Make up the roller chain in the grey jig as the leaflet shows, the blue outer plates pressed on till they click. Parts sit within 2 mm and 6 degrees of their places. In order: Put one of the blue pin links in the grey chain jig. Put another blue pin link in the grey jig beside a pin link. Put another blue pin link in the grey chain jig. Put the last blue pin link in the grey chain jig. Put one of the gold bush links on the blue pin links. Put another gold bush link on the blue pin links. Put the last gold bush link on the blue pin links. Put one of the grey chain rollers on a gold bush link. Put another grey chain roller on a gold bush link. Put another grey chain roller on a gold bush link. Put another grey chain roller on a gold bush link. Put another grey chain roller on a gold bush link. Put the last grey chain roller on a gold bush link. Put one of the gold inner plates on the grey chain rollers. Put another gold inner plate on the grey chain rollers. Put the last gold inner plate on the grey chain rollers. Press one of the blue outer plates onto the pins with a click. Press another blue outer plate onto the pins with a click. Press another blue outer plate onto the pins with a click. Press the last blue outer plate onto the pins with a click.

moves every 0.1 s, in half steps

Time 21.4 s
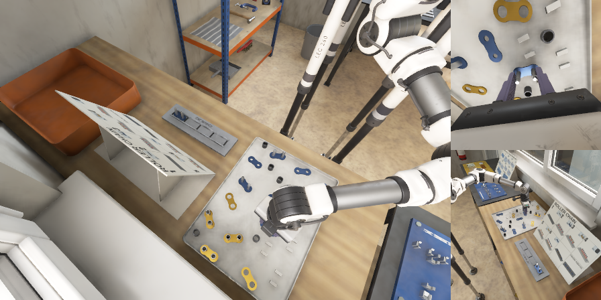C559 R533658282500600501570501429041e621585298

R498478504
R492456512
R478438534
R462436557500498500500
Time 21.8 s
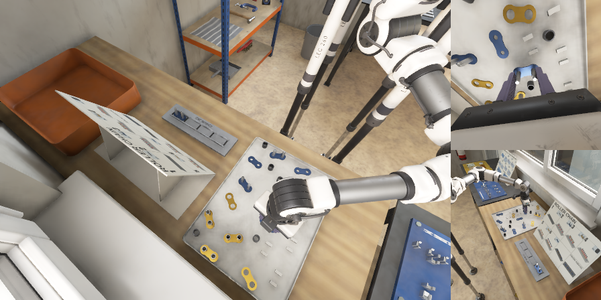C559 R531651285499600500570501429041e620582297

R447450578
R439472588501496498500e443496493
R436490595500496500500
R436498595500494500500
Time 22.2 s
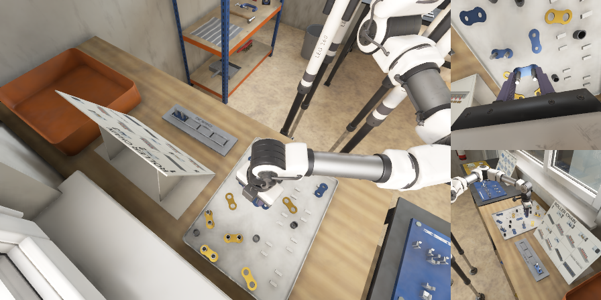C559 R519644302500600500572500431041e609579296

R438500596500494500500
R436500595
R436500595500496500500
R436500595500494500500
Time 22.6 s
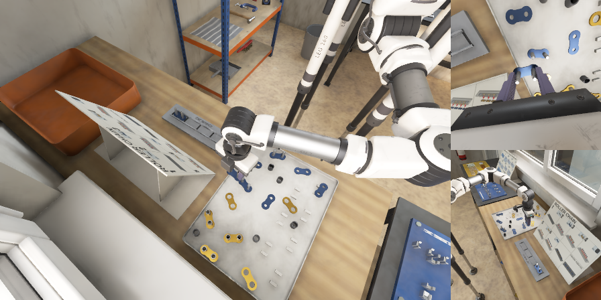C559 R506644322500600500574500433041e593580297

R438498596e412510518
R438498596502496501500
R438500596500496500500
R435500597499494502500
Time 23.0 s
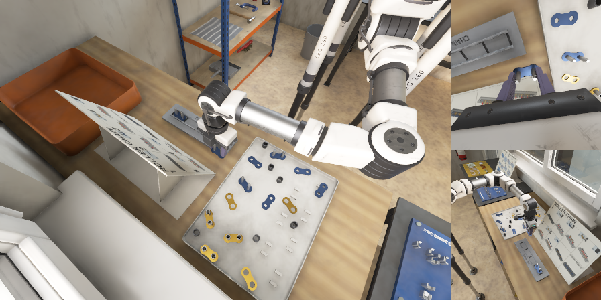C559 R493644342501600500577499436041e574581302

R435500597499494502500
R436500595
R438502596502496501500
R439506594502494501500e416510558
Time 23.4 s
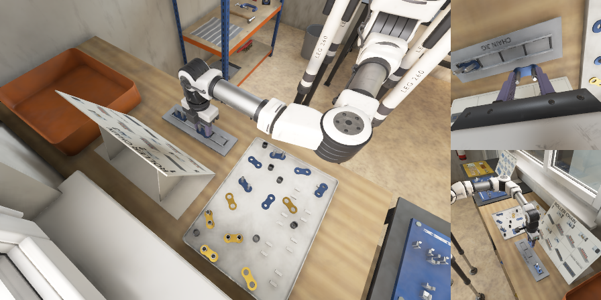C559 R480644362501600499579499439041e555581312

R440518591e424520562
R448530581500496500500
R464536553
R483532525499498502500
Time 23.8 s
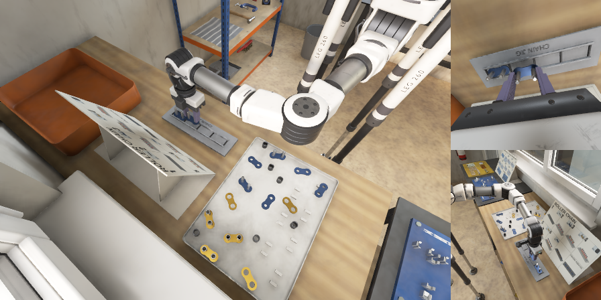C559 R470649378501600500581499441041e541585324

R495522506
R499510502
hold
R500500500
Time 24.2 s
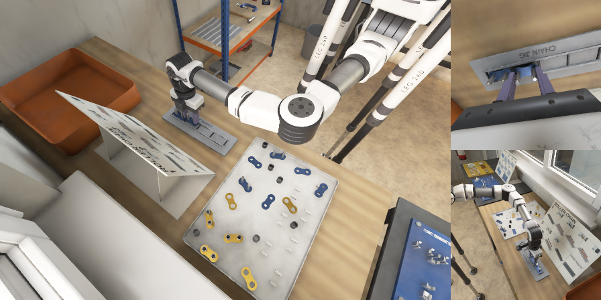C559 R469652379500600499581499442041e540586325

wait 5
R500500500
R500504500
R500508500
R500510500503500499500
R500510500
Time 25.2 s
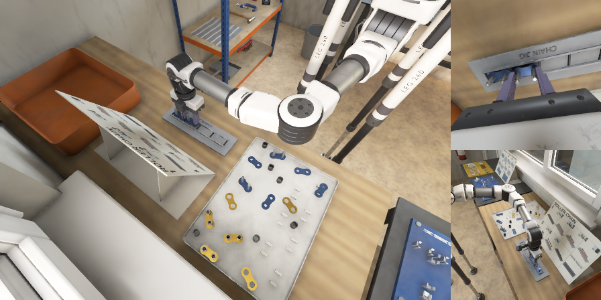C559 R469654379500600500581500442041e540587325

R501510498
R500508500
R500506500
hold
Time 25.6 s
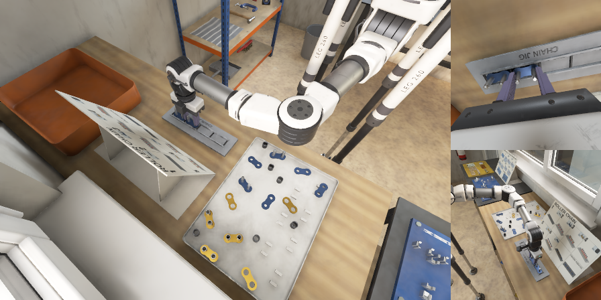C559 R469655379501600501581500442041e541588325

hold
hold
R500500500500500500515
R500500500500500500510
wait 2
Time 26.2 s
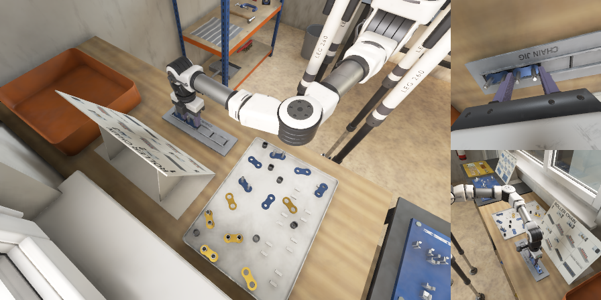C559 R469656379501600501581500442056e541588325

hold
hold
R500488500
R500466500
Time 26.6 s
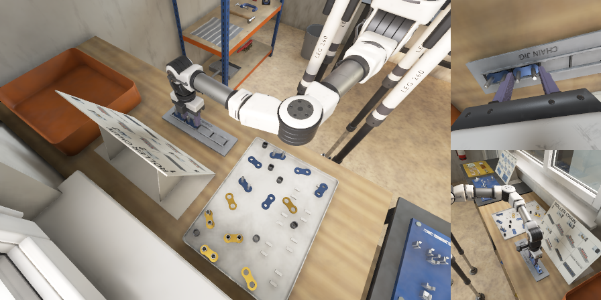C559 R469654379501600501581500442051e541588325

R509450487
R527446464500502500500
R546456440500506500503
R560478421500512500500
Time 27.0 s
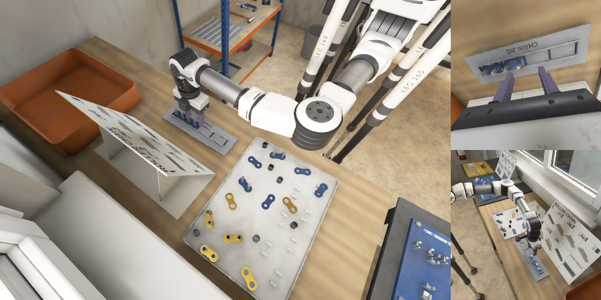C559 R476644370500600500579500439051e546582318

R569496412500514500500e586500436
R571502408500514500500e590506442
R571500408498512499500
R570500406498512499500
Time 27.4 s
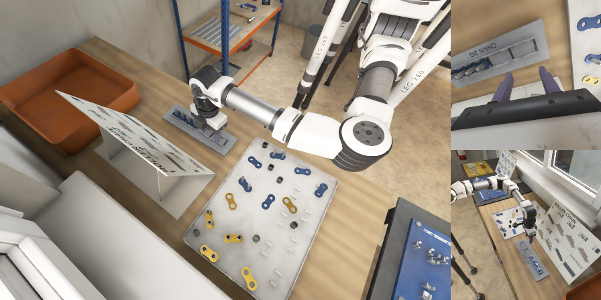C559 R490644351500600500573500432054e565582306

R572500407501514498500
R571500408501514498500
R571500408500514500500
R571500408500514500500
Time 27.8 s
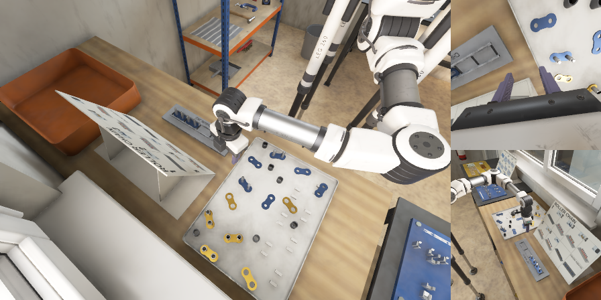C559 R505644332499600501566501425054e586580298

R569504409500512500500e597502486
R567508413498512499500
R552516432498510499500
R527526464
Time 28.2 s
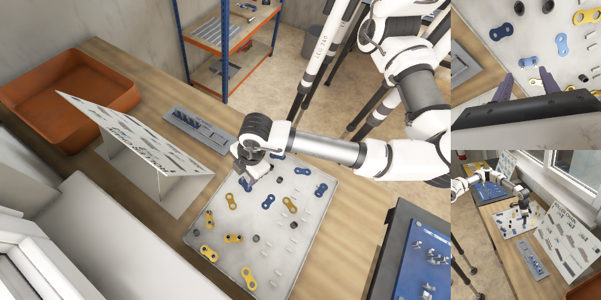C559 R517646317499600500560501420054e604580296

R506528492501504498500
R500520500
R500508500500500500500
R500502500
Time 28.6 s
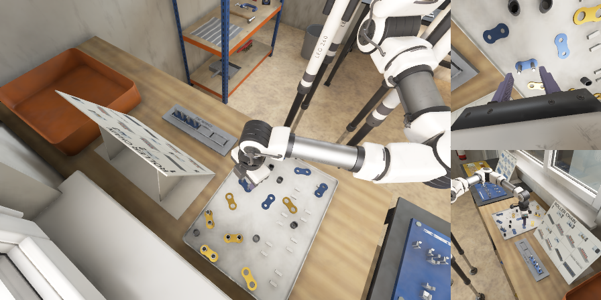C559 R517650316500600501559501419054e605582296

hold
hold
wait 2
R500508500
R502518501
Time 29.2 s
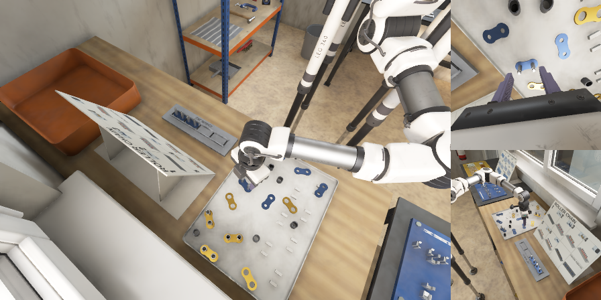C559 R517651317500600501559501419054e605582296

R503528499498502499500
R503530499
R500526500
R500522500
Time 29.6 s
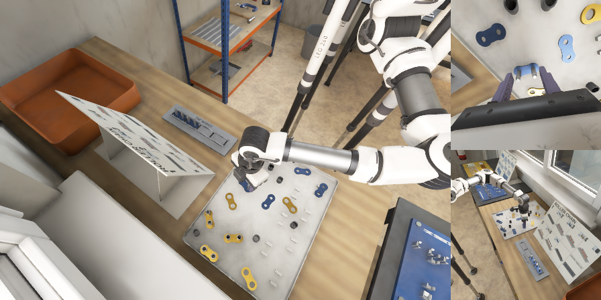C559 R517657317500600500558500419054e604585297

R500514500
R500508500
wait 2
R500500500500500500460
R500500500500500500460
R500500500500500500460
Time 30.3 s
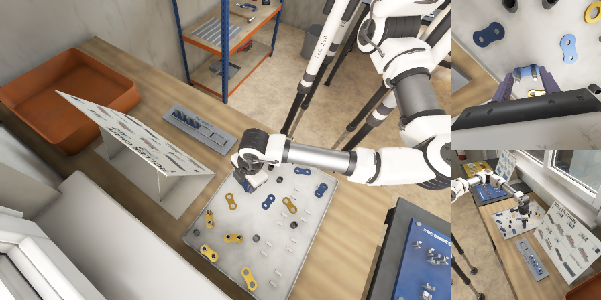C559 R517658316500600500558500419054e604585297

hold
hold
R500500500500500500460
R500500500500500500490
R500500500500500500490
R500500500500500500490
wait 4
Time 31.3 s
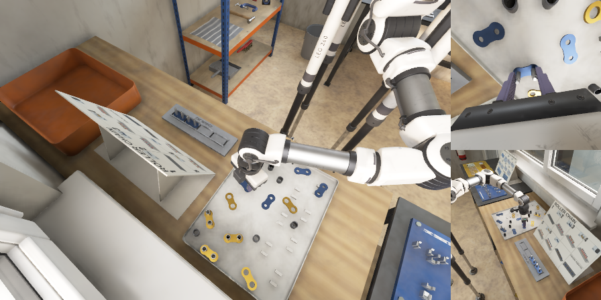C559 R517658316500600500558500419041e604585297

R495482509
R486464522
R466460550500494500500e457494501
R449468575500488500500
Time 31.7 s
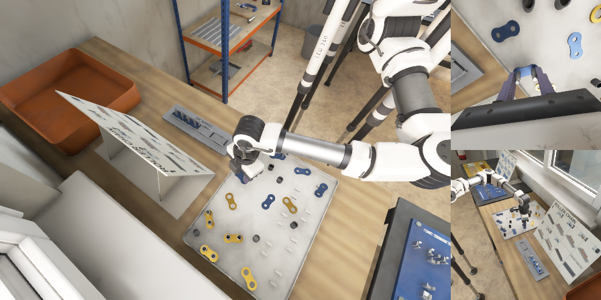C559 R513652323500600500561500420041e600584297

R439482590501484498500
R437490594502482501500
R436498595502482501500
R436500595500482500500
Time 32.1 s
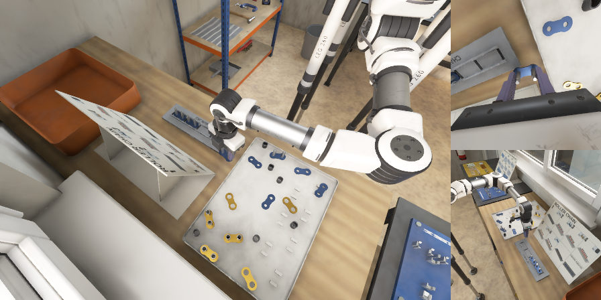C559 R500650343501600500570500429041e582585300

R436500595500484500500e403516536
R437500594500484500500
R438502592502484501500
R442504587502484501500
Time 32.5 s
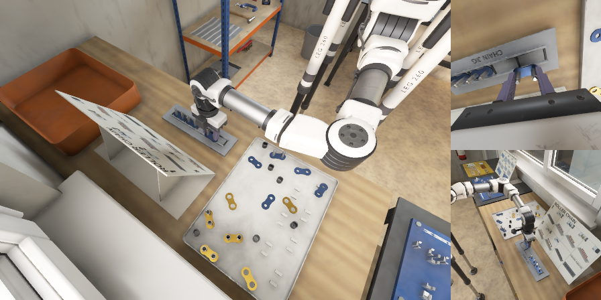C559 R487651362501600501578500437041e562587308

R458508566500488500500
R474510538499492502500
R486506518
R496502507502498501500
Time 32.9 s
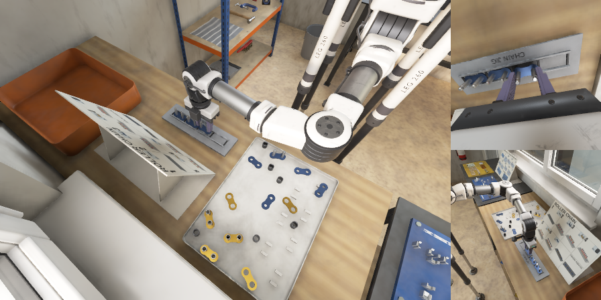C559 R482652370500600500581500442041e553588314

R499500502
hold
R500500500
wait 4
R500502500
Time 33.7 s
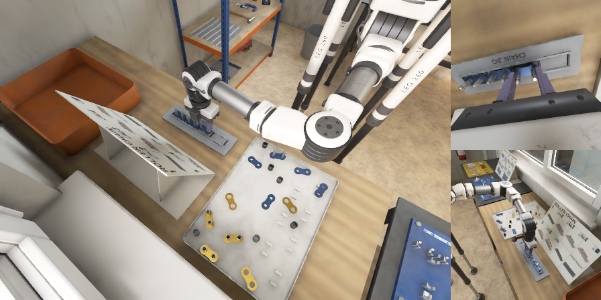C559 R482652370501600501581500442041e553588314

R500504500497500501500
R499508502
R499510502
R500510500
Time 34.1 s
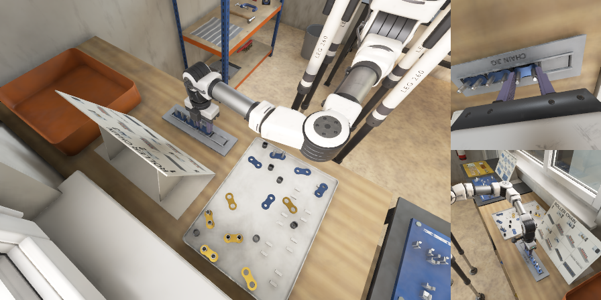C559 R482654370500600500581499442041e552589314

R501508498
R500508500
R500506500
R500504500
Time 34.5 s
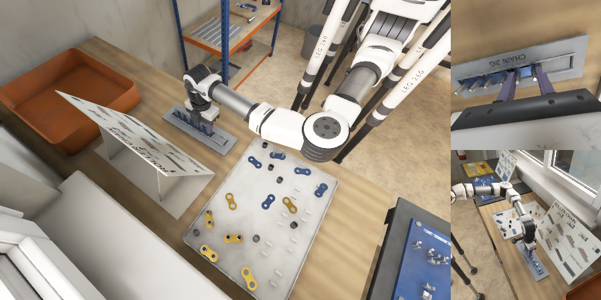C559 R482656370500600500581500442041e553589315

hold
hold
R502502501500500500514
R502502501500500500510
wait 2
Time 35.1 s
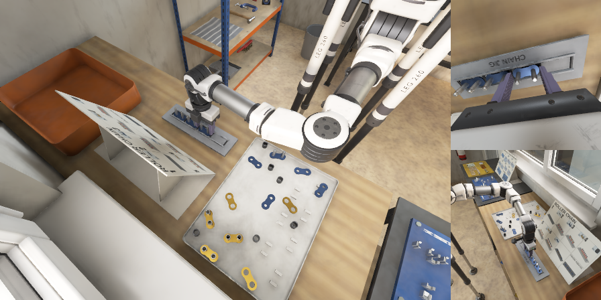C559 R482656370500600500581500442054e553589315

hold
hold
R500496500
R500476500
R504454497
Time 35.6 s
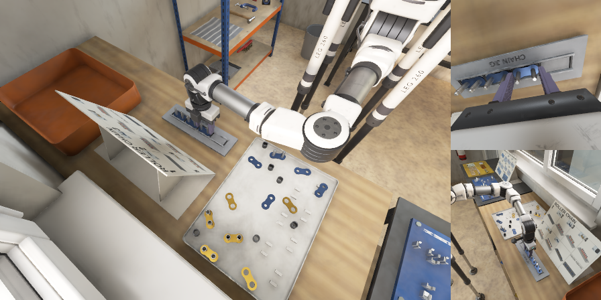C559 R482654370500600500581500442051e553589314

R528444489500496500500e524480479
R560448479500490500503e549486465
R589468467500486500500
R604488459500482500500
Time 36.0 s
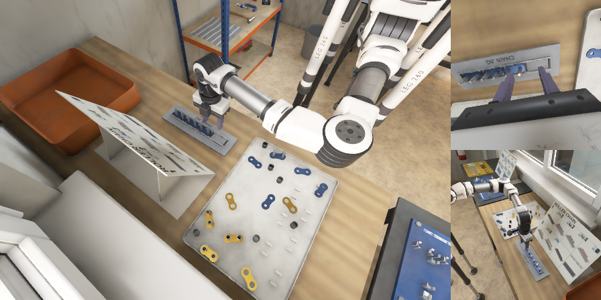C559 R493644366500600500585500447054e562585308

R612500456501480498500
R614502457501478498500
R614502457501478498500e620506467
R614502457500480500500e626510477
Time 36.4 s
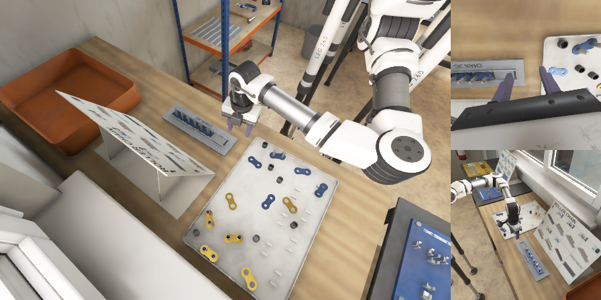C559 R516644357500600500592500460054e585585299

R614502457500480500500
R614502457501478498500
R612506456499478497500
R601510460499482497500
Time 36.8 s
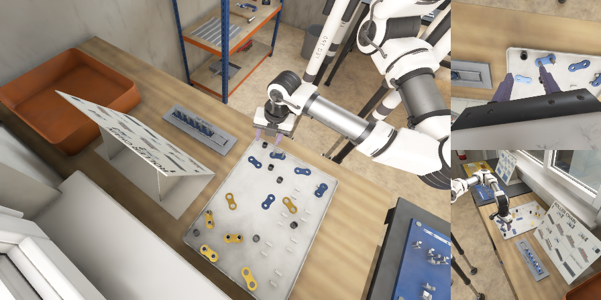C559 R539645348500600500597500474054e614585297

R566522475501488498500e588506516
R527532491501492498500e538520510
R504528497
R499514497
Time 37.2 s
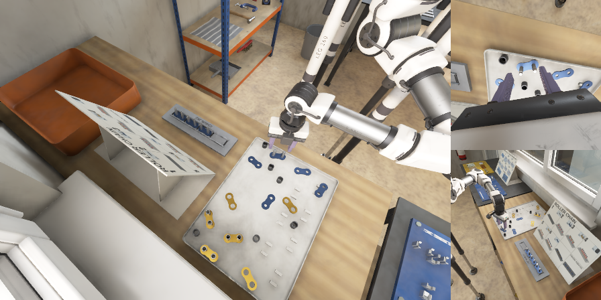C559 R548650345500600501598500480054e626588299

hold
hold
hold
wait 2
R503508499
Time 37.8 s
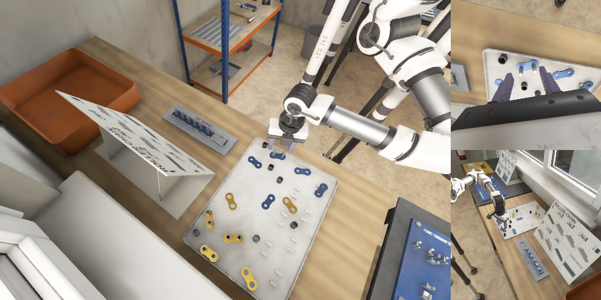C559 R548650345500600500598500480054e625588299

R504518497499500502500
R504526497
R501528498
R501524498
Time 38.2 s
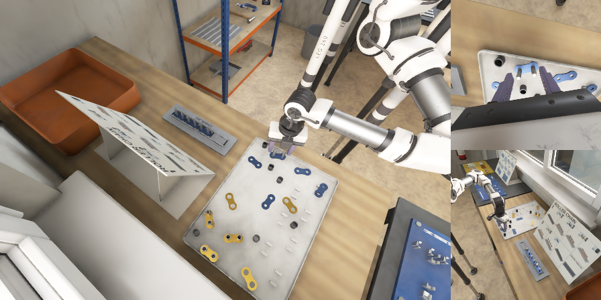C559 R548655344500600500598500480054e627589300

R501518498
R501512498
R500508500
hold
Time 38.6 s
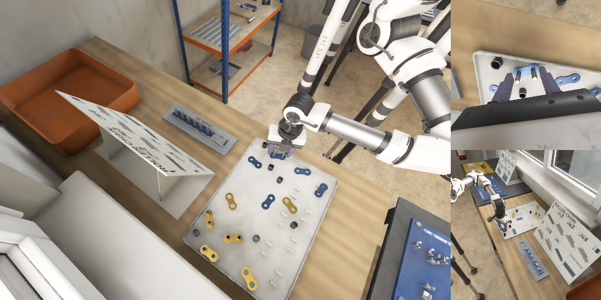C559 R548657344500600500598500480054e627590300

hold
R500500500500500500460
R500500500500500500460
R500500500500500500460
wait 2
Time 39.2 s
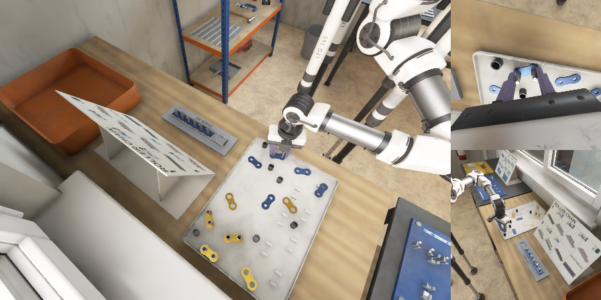C559 R548658344500600500598500480041e627590300

R500500500500500500460
R500500500500500500490
R500500500500500500490
R500500500500500500490
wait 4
R497482501
R487464504500502500500
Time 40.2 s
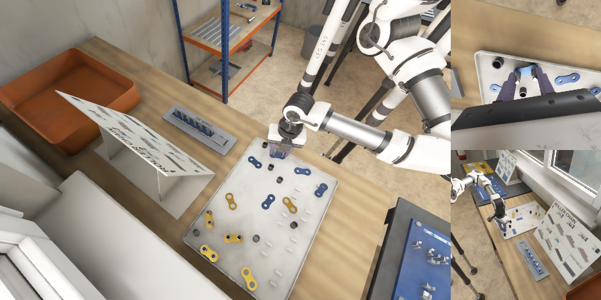C559 R548655344500600500598500480041e627590300

R458458512500508500500e444490487
R427466524501516498500e405500483
R407482529501520498500e381504487
R401494532500522500500e379506495
